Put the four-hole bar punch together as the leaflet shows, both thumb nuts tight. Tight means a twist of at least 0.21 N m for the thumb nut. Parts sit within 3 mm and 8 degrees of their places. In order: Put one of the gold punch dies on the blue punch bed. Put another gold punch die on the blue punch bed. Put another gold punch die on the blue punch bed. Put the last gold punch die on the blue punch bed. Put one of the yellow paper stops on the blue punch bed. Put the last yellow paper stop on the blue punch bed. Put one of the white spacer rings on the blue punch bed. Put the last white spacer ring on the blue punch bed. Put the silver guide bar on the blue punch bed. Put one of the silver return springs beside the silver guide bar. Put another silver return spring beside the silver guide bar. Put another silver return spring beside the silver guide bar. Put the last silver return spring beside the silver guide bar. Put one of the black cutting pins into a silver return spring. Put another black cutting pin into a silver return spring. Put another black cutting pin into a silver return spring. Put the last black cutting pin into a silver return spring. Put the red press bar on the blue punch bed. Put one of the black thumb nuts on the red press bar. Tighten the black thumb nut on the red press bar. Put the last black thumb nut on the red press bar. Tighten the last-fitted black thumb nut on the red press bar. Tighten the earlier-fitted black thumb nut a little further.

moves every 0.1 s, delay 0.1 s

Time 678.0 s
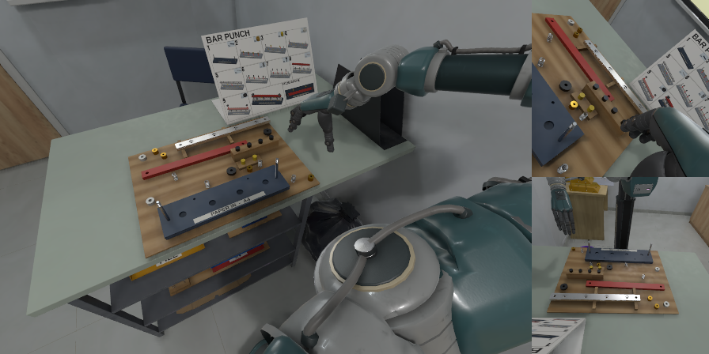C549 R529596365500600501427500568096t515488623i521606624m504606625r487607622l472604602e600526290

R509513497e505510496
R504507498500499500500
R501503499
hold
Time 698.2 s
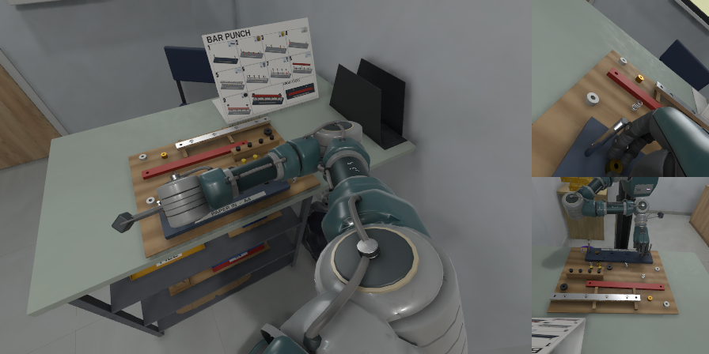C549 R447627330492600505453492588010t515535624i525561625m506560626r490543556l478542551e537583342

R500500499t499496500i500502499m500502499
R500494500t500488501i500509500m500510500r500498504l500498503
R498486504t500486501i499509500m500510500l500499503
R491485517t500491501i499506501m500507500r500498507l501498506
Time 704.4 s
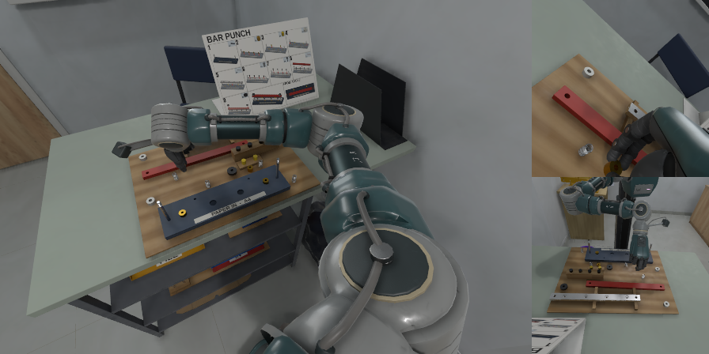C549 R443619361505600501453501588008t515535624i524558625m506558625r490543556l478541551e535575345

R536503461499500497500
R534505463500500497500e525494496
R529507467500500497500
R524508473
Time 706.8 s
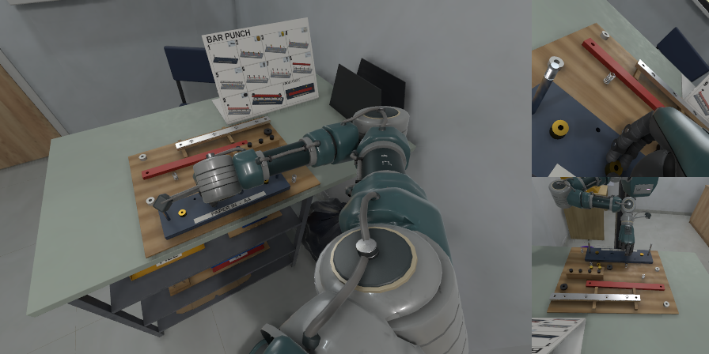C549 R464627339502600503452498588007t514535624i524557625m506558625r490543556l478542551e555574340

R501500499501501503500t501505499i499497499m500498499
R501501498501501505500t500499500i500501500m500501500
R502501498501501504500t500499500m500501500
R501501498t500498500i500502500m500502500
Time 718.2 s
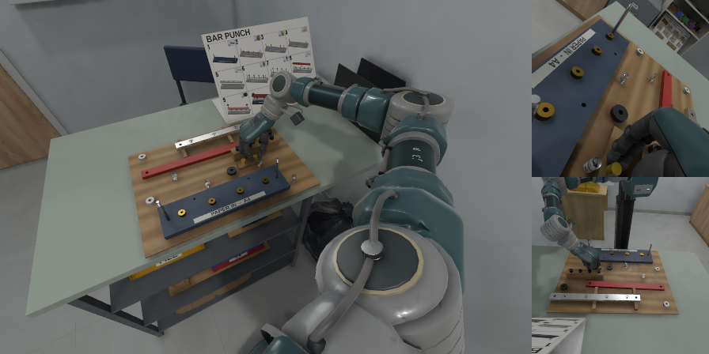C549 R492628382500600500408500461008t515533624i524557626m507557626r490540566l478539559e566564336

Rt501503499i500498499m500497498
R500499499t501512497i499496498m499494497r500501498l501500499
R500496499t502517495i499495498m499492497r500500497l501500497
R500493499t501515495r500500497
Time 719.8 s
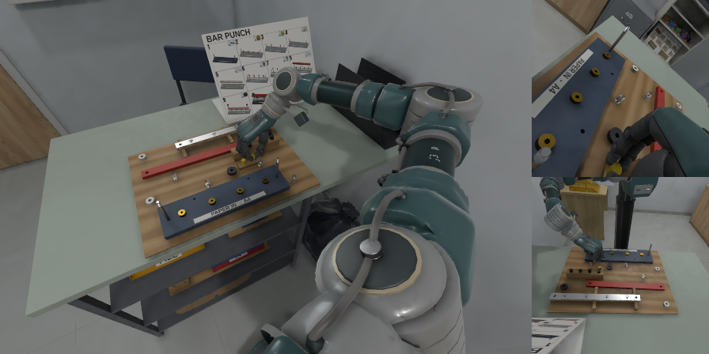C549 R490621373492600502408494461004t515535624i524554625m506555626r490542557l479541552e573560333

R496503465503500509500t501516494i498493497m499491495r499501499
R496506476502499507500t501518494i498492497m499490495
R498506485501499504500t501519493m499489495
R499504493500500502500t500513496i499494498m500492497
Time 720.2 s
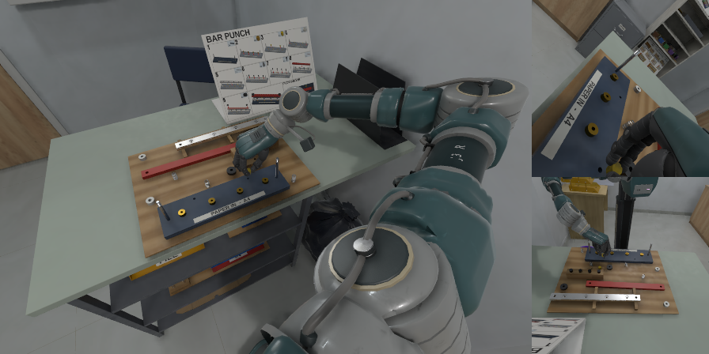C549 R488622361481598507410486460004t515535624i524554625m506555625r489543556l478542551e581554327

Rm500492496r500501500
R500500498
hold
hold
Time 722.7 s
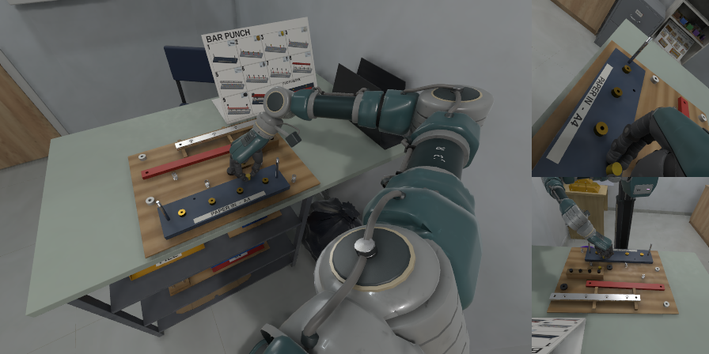C549 R487626360500600500408500461010t514532624i524557625m506559626r490543556l478542551e575559331

R496486516t501494500m500508499r500499504l501498505
R493492529t501498500m500504500r500499503l501499504
R491499534r500498506l501498504
R492503532t500501500i499500500l500500504
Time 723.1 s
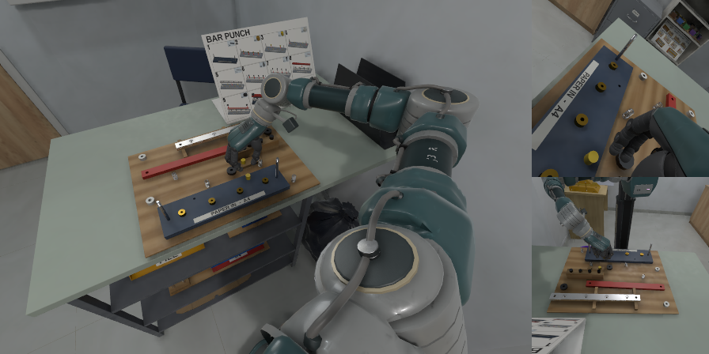C549 R485621369500600500408500461027t515526624i524567625m506568625r490542560l479540555e572561333

R495505522r500499504l500500504
R497505513r500500502l500500502
R499503505
Rr500500501
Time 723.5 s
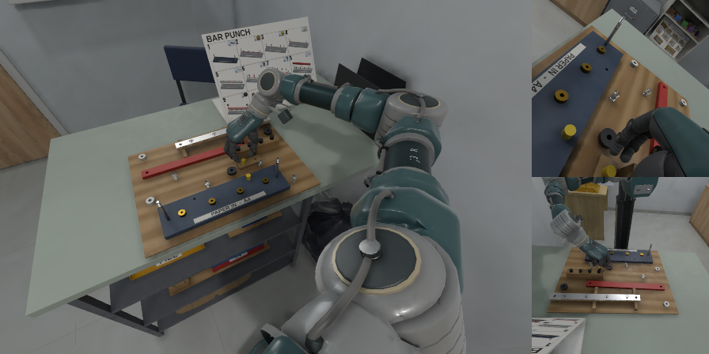C549 R483624378500600499408500461026t515526624i523567625m506568625r490541565l478539559e565565337

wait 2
R499502499
R498505499501500500500
R498507499l501500501
R500507498t500502500i500499500m500497500
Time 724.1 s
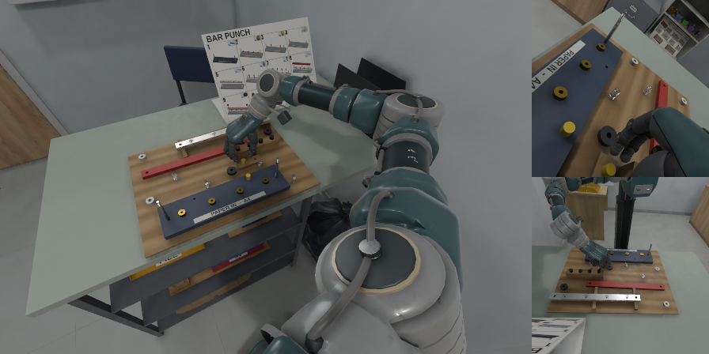C549 R483625378500600500408500461026t515526624i523567625m506568625r490540566l478539559e564566337

R501506498t500505500i500497500m500495500
R500504498m500495499
R500502499t500504500i500497500m500494499
Rt500504500i500497500m500495500
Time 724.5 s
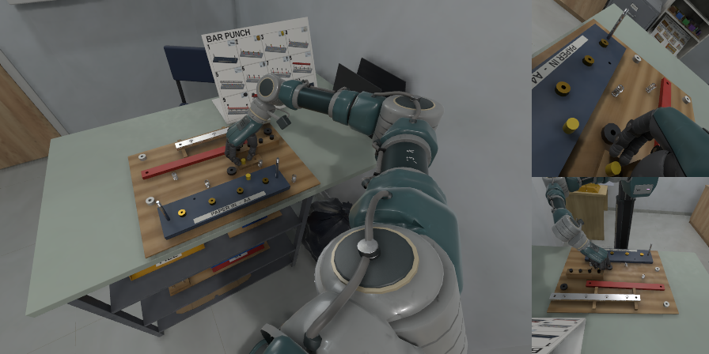C549 R483628378500600500408500461019t515530624i523565625m506563625r490540566l479539560e564567337

Rt500504500i500497500
Rt500504500i500496500m500496500
Rt500504500i500496500m500495500
Rt500504500i500496500m500495500
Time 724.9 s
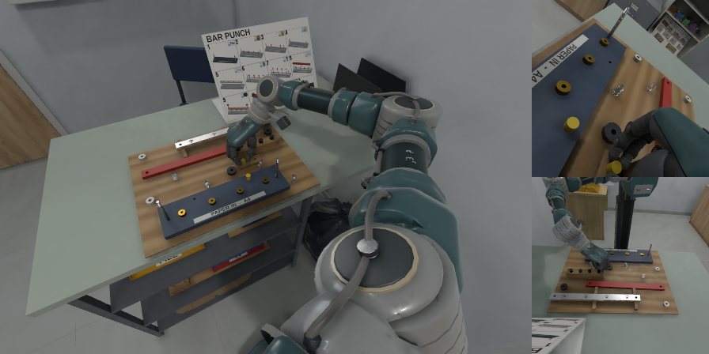C549 R483628378500600500408500461010t515534624i523561625m506558625r490540566l479539560e564567337

R500496499t500499500i500496500m500501500
R500493499t500502499i500499500m500499499
R500489499t500510497i500498499m500495497r500500499l500500499
R500488498t501516495i499496498m500491497r500500497l500500497
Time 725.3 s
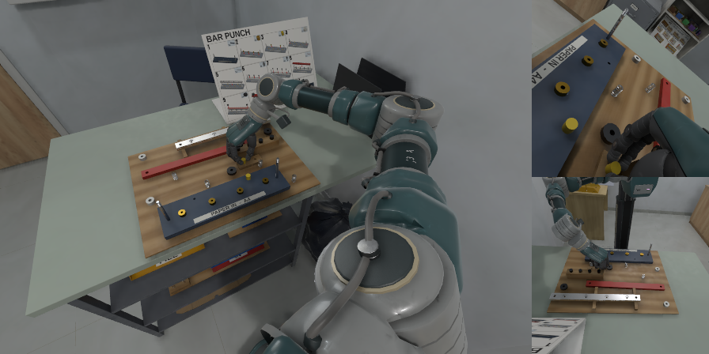C549 R483627378500600500408500461009t515534625i524558625m506557626r490540566l479539560e564566337

R500489498t501516495i499495498l501500497
R500492499t501514496i499494498m499492497r500500497
Rt500513495m499492496r500500497l501501497
R500498499t500514495
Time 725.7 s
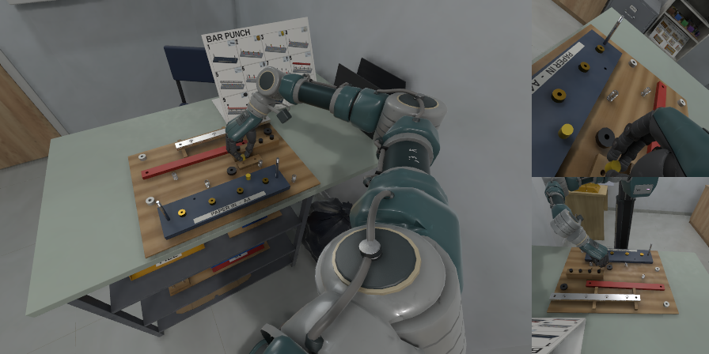C549 R483623378500600500408500461005t516537624i524558625m507556626r490540563l479539557e564565337

Ri498493498r500500497l500500498
Rr500500497l500500498
R499498497t500515495i498493497m499492496l500500498
R495494492500500501500i499492497r500501497l500501498
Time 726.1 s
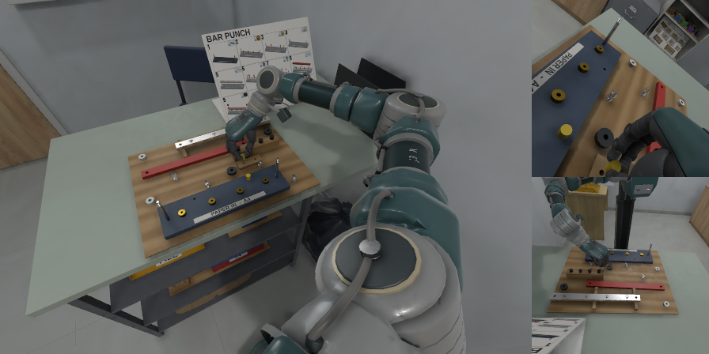C549 R483622378500600500408500461005t516537624i524558625m506555626r490540560l479539554e564565337

R489490485501500502500
R480490474502500504500t500516494l500501499
R472492464502500505500i498492497r500501499l500501499e506495497
R466494458502500506500e502497499
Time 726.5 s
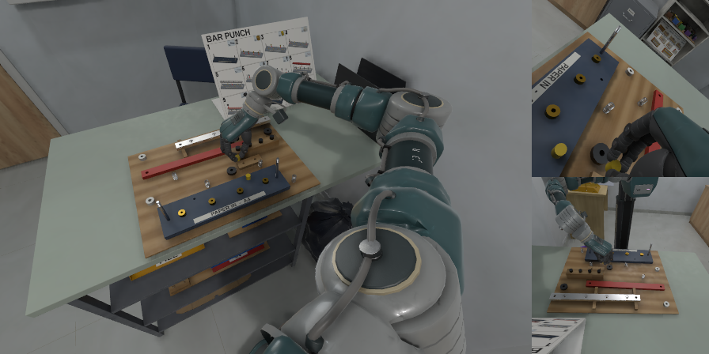C549 R478620373497600502408498461003t516538624i524558625m505553625r490541557l478540552e566564336

R464496457502500507500t500514495i497490497m500495498r500501499l500501499e498500501
R464501457501500507500t500515494i498489496r499501499
R467503459501500507500t500516494
R472506464502500506500
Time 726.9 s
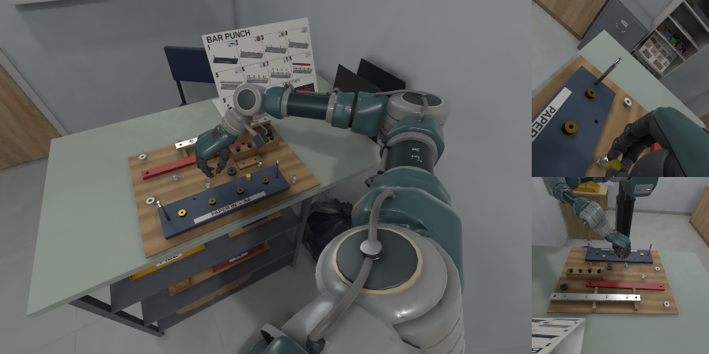C549 R463619356488599505409491461002t516539624i524559626m505553624r490542556l478542551e565565337

R478508470502500505500t500517493i497488495m500494497r500501500
R485509480501500504500
R491508487
R496505494
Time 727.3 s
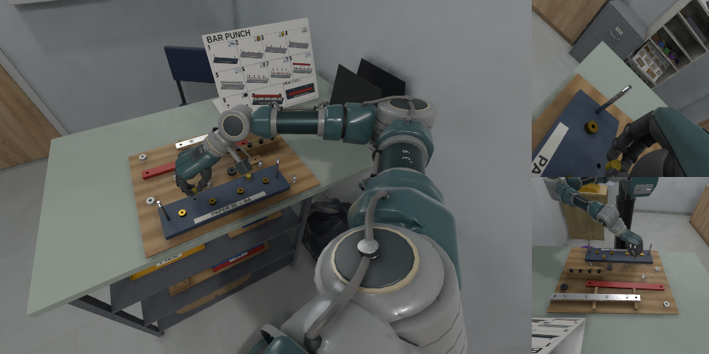C549 R453622344481598507409485460002t516539624i524559625m505553624r490543556l478542551e563568338

R499501497
hold
hold
R501503500
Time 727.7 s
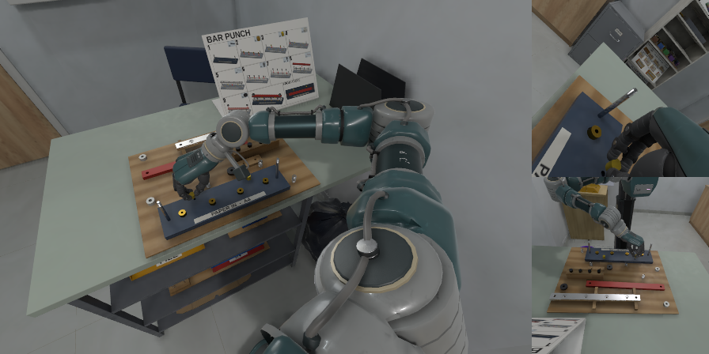C549 R452623343481598506410485460002t516539624i524559625m505553624r490543556l478542551e562569338

R501507501
R501507501
R501504499
R503502497t499516494i497487495m501495498
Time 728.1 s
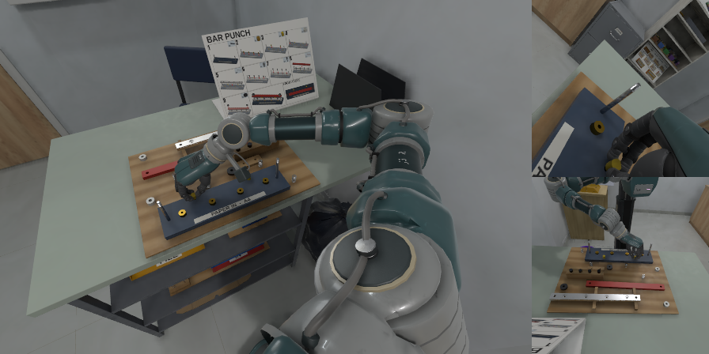C549 R453625343480598506410484460002t516539624i524559625m505553624r490543556l478542551e562569338

R504502497500500499500
R501503498498500493500
R497502500496500488500
R497502499496500489500
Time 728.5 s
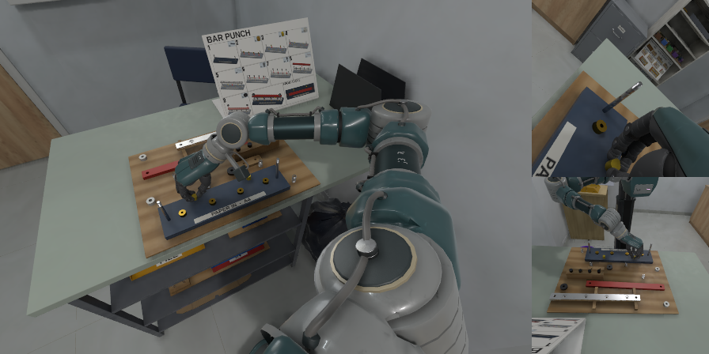C549 R453626343486599505409489461002t516539624i524559625m506553625r490543556l478542551e561569338

hold
hold
hold
R499500499499499496500t499513495i498489496m500496498
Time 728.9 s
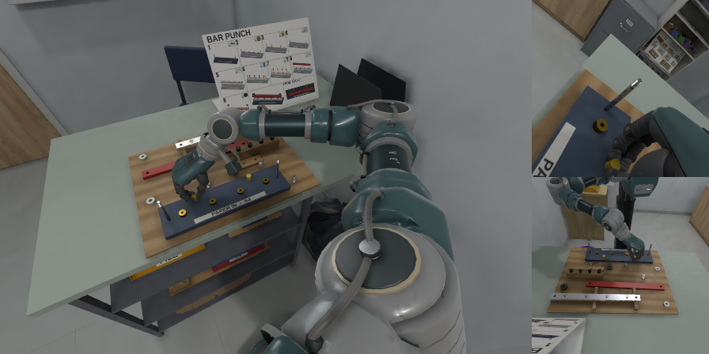C549 R453626343493600502408494461002t516539624i524559625m506553625r490543556l478542551e557571340

R498500499498499492500t500504499i499496499m500499500
Rt500499500i500501500m500501500
R500500498500501497500t500499500
Rt500499500i500502500m500503500
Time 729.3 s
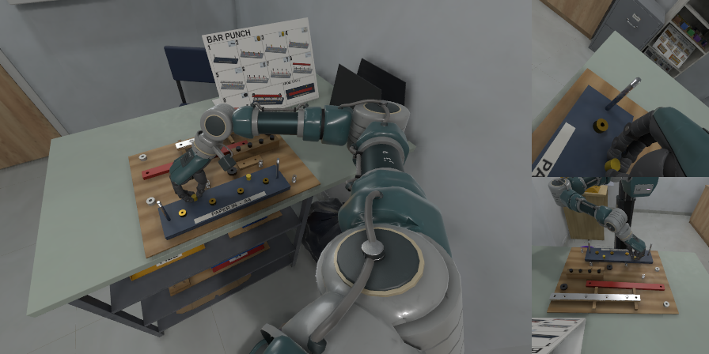C549 R453626343500600500408500460005t516537624i525560626m506553625r490543556l478542551e554571341

R500499498t500501500i499499500m500501500
R499491498500501500500t500498500i499502500m500504501
R494482498500505500500t499491500i500508500m500514501r500498503l500499503
R478480498500515501500t499485500i500515499m500522500r500497504
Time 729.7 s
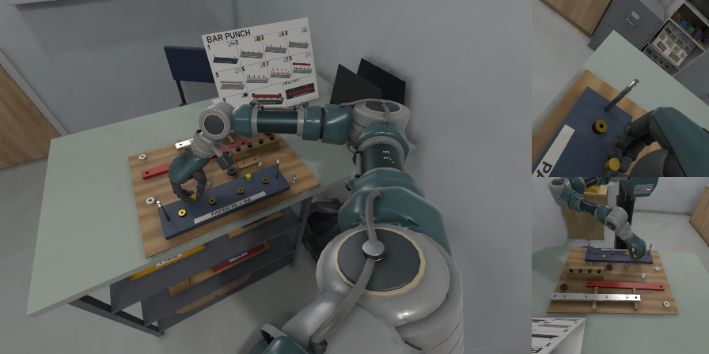C549 R452624343501600500407501462008t516536624i524563626m506556625r490543556l478542551e553571341

R461485497501524501500t499488500i500511500m500515500r500498507l501498506e474498508
R450495496500529500500i499503500m500506500l501499503e463504509
R447502497500531500500i499497500m500499500r500500504l500500503
R453511497501529500500m500498500r500500502l500500502
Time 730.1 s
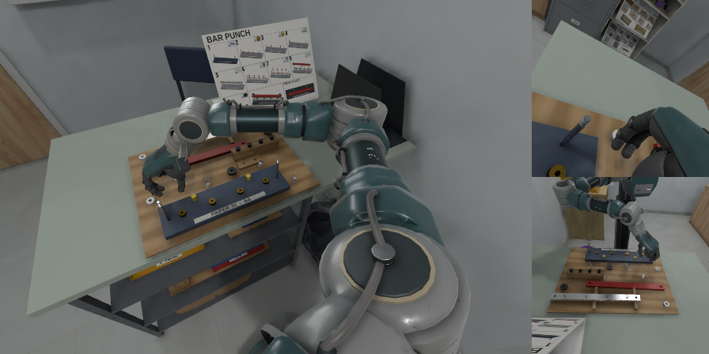C549 R436620343501600500400501496035t515523624i524574626m506573625r490540563l478540556e544571344

R463515498501524501500r500500502
R478517498501517501500r500500502
R489515499501510500500l501500501
R496509499501505500500
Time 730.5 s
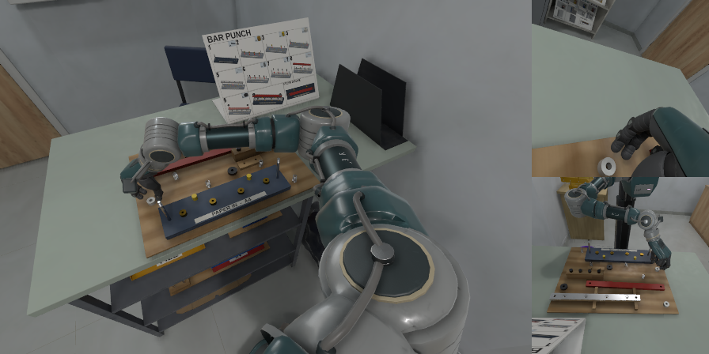C549 R423626342500600500404500526034t515522624i523571625m506571625r490540566l478540558e530577345

hold
Rl500499501
hold
hold
R499501500
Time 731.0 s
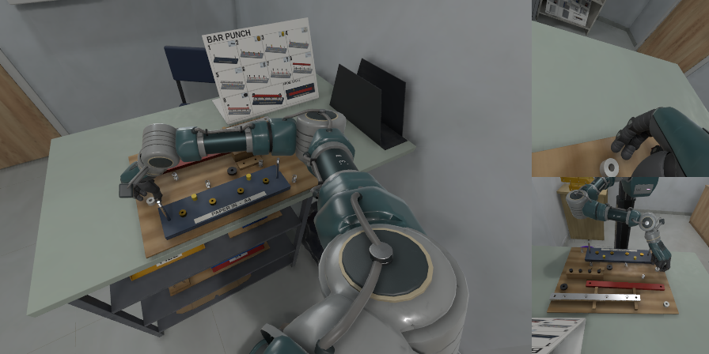C549 R422628342500600500404500529034t515522624i523571625m506571625r490540566l479539559e528578344

R497504501500500501500
R497506500
R499507499t500502500i500498500m500498500
R500505499t500508500i500492500m500492500
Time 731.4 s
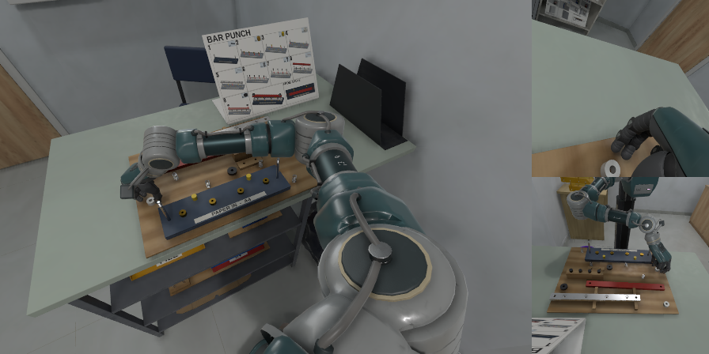C549 R421630343499600500404499529034t515522624i523571625m506571625r490540566l478539560e527579344

R500503499t500511500i500488500m500489500
R500501499t500508500i500492500m500492500
Rt500505499i500498499m500498499r500500499
Rt501511496i499496498m500497498r500500497l501501498
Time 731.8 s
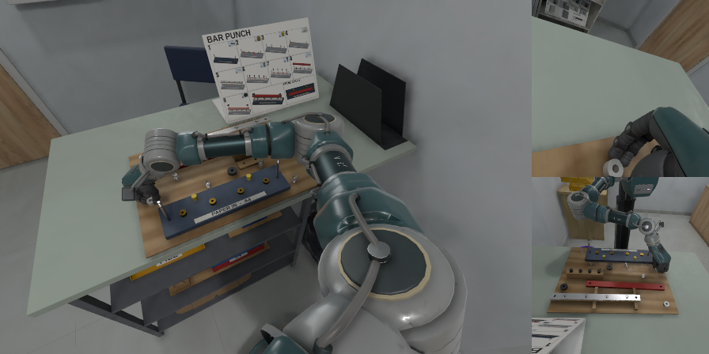C549 R421631343499600500404499529016t515530625i524562626m506562625r490540566l478539560e527580344

Rt502518494i499492497m500493497
Ri499491497m500492497r500500497l501501497
Ri499490497r500500497
R500496499t501516495i498490497m499492497l500500498
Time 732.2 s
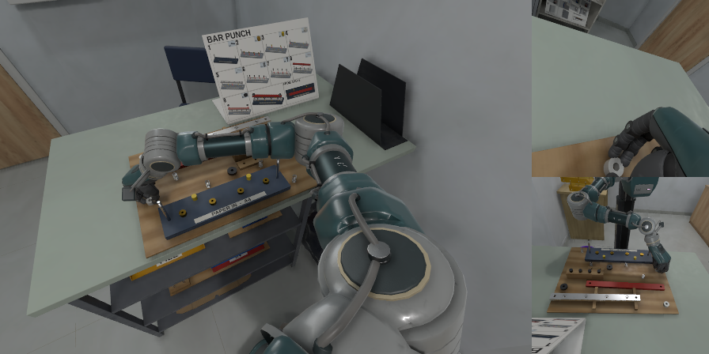C549 R421631343499600500404499529013t515534623i524562625m506562624r490540563l479540557e527580344

R500493499r500500497l500500498
R500489499l500500498
R501487498
R501489498r500501497l500501498
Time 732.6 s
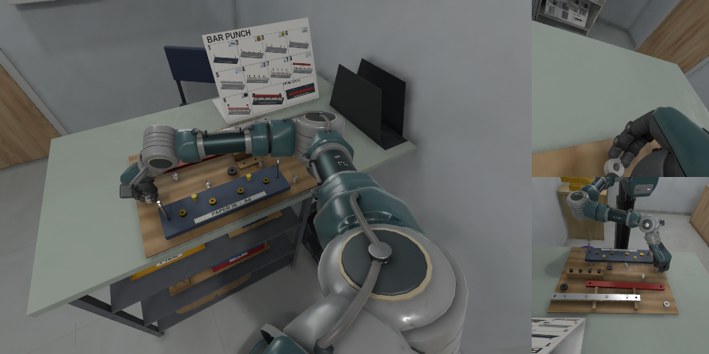C549 R421628343499600500404499529012t515534624i524562625m505561624r490540560l479540554e527579344

R500493498
hold
Rr500501498l500501498
R500499499
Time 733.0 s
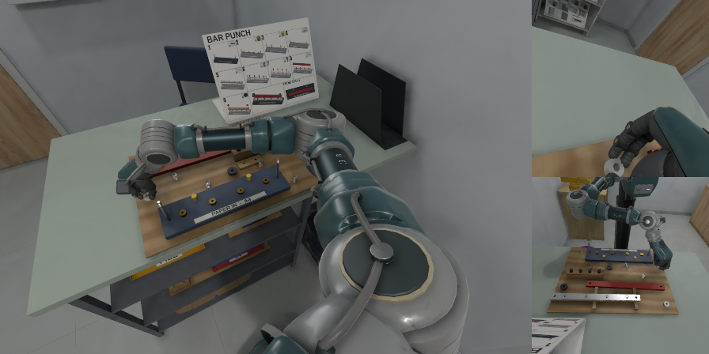C549 R421626343499600500404499529012t515534624i524562625m505561624r490541557l478541552e528578344

hold
R500497499r499501499
R501489498
R502478497
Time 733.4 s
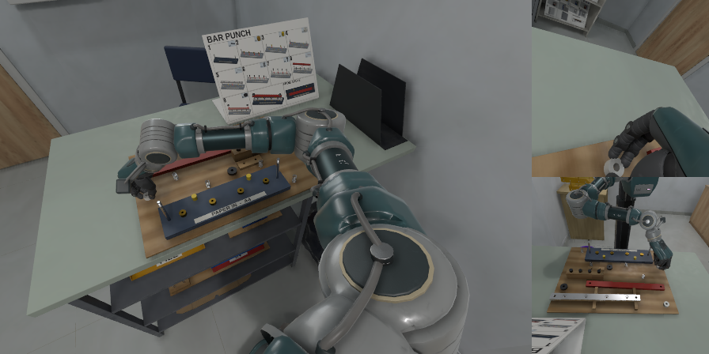C549 R421625343499600500404499529012t515534624i524562625m505561624r490542556l478542551e527578344

R507464492
R513455486e509480504
R523457478500500499500e517479504
R530466472
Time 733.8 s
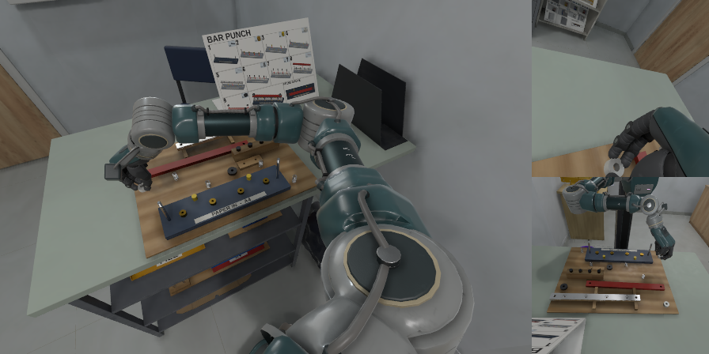C549 R425610339499600501404499529012t515534624i524562625m505561624r489542556l478542551e530573346

R532481471
R528493474
R519504480
R511508488
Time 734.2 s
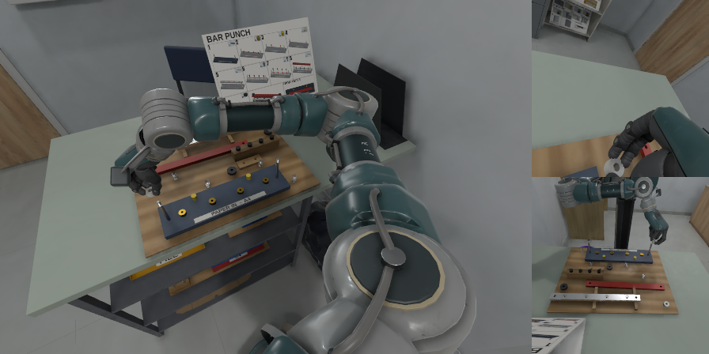C549 R437603328500600501404499529012t515534624i524562625m505561624r489542556l478542551e538567346

R504506494
R502502497
hold
hold
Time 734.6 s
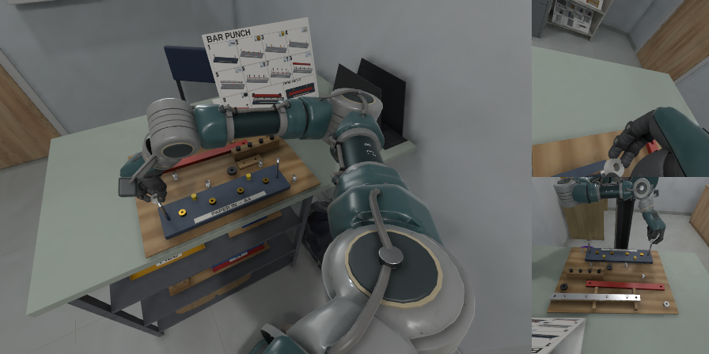C549 R439605326500600500404500529012t515534624i524562625m505561624r489542556l478542551e541568345

R500503499
R499505500
R500506500
R500505499t500516495r500501500
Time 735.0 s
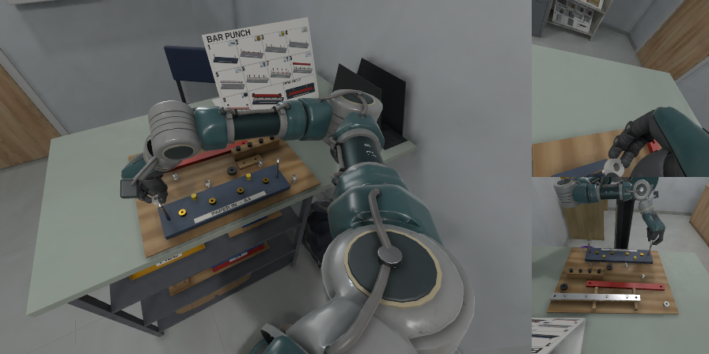C549 R439606327500600500404500529012t515534624i524562625m505561624r489542556l478542551e541568345

hold
R500501498
hold
hold
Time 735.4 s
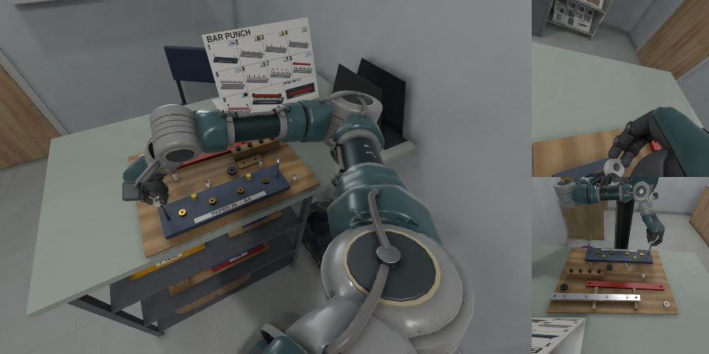C549 R439608326500600500404500529012t514534624i524561625m505561625r490543556l478542551e541569345

R500507499
R500516499
R500522499
R500523499
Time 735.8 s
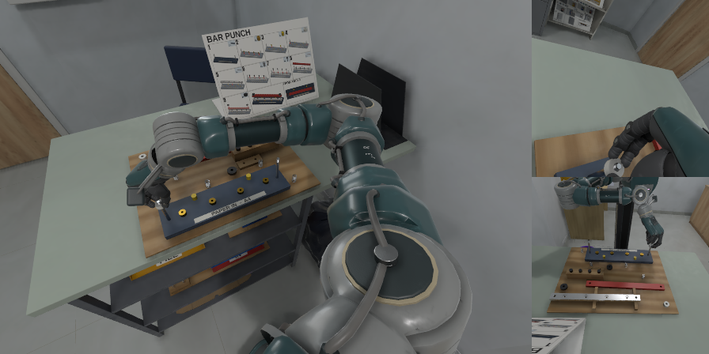C549 R439612327500600500404500529012t514534624i524561625m505561625r490543556l478542551e541570345

R500523499
R500522499
R500519499
R500516499
